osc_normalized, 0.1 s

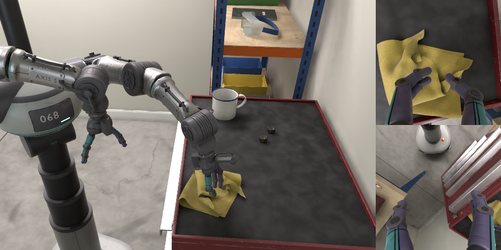R 324 33 1090, 0 0 -100, 0 100 0, 83, tips 0 -50 96, 8 49 97, -8 49 97. L 517 209 999, 26 10 -96, 48 -88 3, 18, tips 0 15 96, 8 -15 97, -8 -14 97. Camera 891 -208 1573, -62 54 -57, 65 76 1

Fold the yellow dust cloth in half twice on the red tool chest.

[0.000, 0.000, 0.000, 0.000, 0.000, 0.000, -1.00, 0.000, 0.000, 0.000, 0.000, 0.000, 0.000, 0.000, 0.000, 0.000, 0.001, -0.006, -0.019, 0.094, 0.001, 0.027, 0.55, 0.000, 0.000, 0.000, 0.000, 0.000, 0.000, 0.000, 0.000, 0.000]
